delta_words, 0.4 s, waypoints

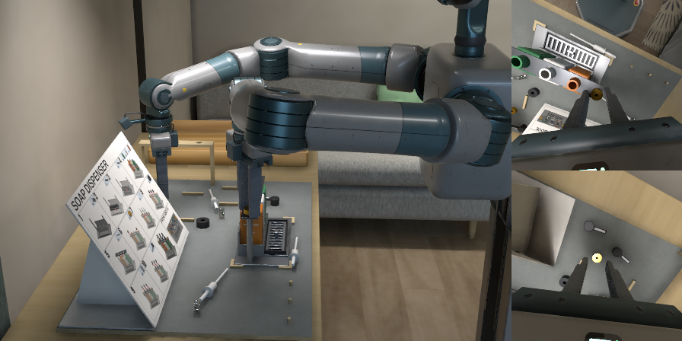R -244 741 1748, 1 100 0, -19 0 98, 41. L -19 669 1481, 0 100 0, 47 0 -88, 36. Base. Camera 1661, 0 37 93, 100 1 0

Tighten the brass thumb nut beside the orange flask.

R right 0 L left 1 ccw 51 B500500500
